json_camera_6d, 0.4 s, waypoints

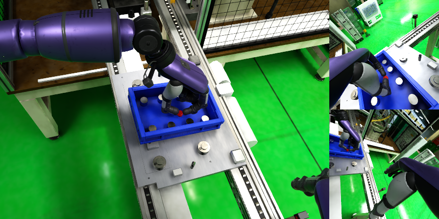R 268 247 553, -7 52 85, 47 -73 48, 168, tips 26 -18 216, 37 182 218, 7 183 219, -22 184 213, -49 181 180. L 58 12 958, -14 66 74, -98 0 -19, 2, tips 29 -60 196, 32 -98 197, 11 -78 112, -17 -74 100, -38 -72 91. Camera 864, 7 -52 -85
{"right": {"position": [0.268, 0.247, 0.553], "rotation": [-0.877, -0.439, 0.193, 0.474, -0.735, 0.485], "gripper": 0.168, "thumb": [0.026, -0.018, 0.216], "index": [0.037, 0.182, 0.218], "middle": [0.007, 0.183, 0.219], "ring": [-0.022, 0.184, 0.213], "little": [-0.049, 0.181, 0.180]}, "left": {"position": [0.058, 0.012, 0.958], "rotation": [0.131, 0.749, -0.650, -0.981, 0.003, -0.193], "gripper": 0.002, "thumb": [0.029, -0.060, 0.196], "index": [0.032, -0.098, 0.197], "middle": [0.011, -0.078, 0.112], "ring": [-0.017, -0.074, 0.100], "little": [-0.038, -0.072, 0.091]}}

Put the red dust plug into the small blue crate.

{"right": {"position": [0.268, 0.247, 0.553], "rotation": [-0.877, -0.440, 0.194, 0.475, -0.735, 0.484], "gripper": 0.168, "thumb": [0.026, -0.018, 0.216], "index": [0.037, 0.182, 0.218], "middle": [0.007, 0.183, 0.219], "ring": [-0.022, 0.184, 0.213], "little": [-0.049, 0.181, 0.180]}, "left": {"position": [0.057, 0.019, 0.972], "rotation": [0.130, 0.754, -0.644, -0.982, 0.009, -0.187], "gripper": 0.000, "thumb": [0.030, -0.063, 0.194], "index": [0.032, -0.095, 0.196], "middle": [0.011, -0.078, 0.112], "ring": [-0.018, -0.073, 0.100], "little": [-0.037, -0.072, 0.091]}}
